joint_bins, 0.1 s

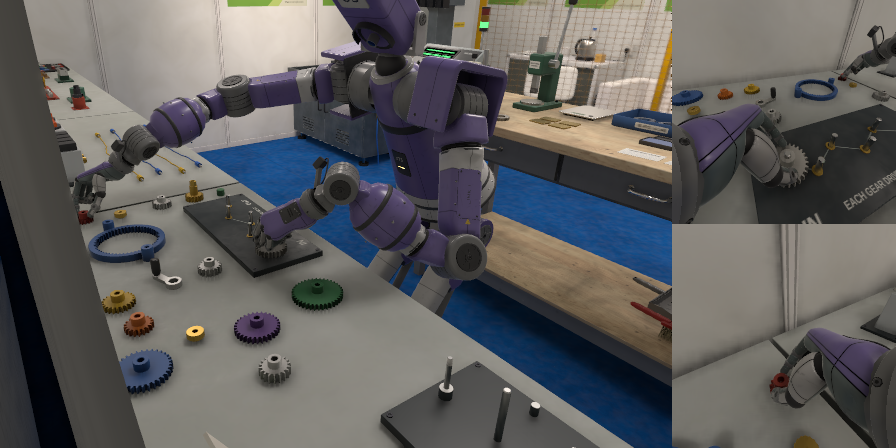R joints 108 46 -99 55 -121 30 -85, 741 -387 27, 44 36 -82, 64 -77 0, 13, tips 15 27 124, 15 65 125, 6 44 75, -10 40 66. L joints 41 24 -19 130 38 -80 45, 447 42 43, -6 -55 -83, -99 11 0, 23, tips 15 -20 124, 16 -73 126, 7 -44 68, -10 -42 61. Torso joints 402. Camera 898 915 539, -53 -74 -42, -82 58 1

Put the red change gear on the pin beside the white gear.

128 128 128 128 128 128 128 21 128 130 128 128 127 128 128 128 128 128 128 128 128 128 128 128 128 128 128 63 128 128 128 128 128 128 128 128 129 128 128 128 128
